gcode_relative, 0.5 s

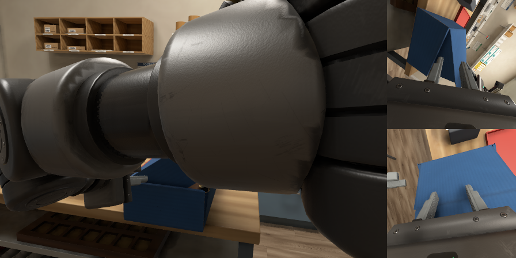R 562 12 186, 41 0 -91, 0 -100 0, 60. L 627 157 138, -9 -94 -32, 26 -34 91, 36. Base. Camera 446 566 298, 20 -96 -20, -98 -21 4

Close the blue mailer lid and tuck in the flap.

T2 G91 G1 X-72.5 Y-5.2 Z44.3 A-10.7 B13.1 C4.1 S34.2
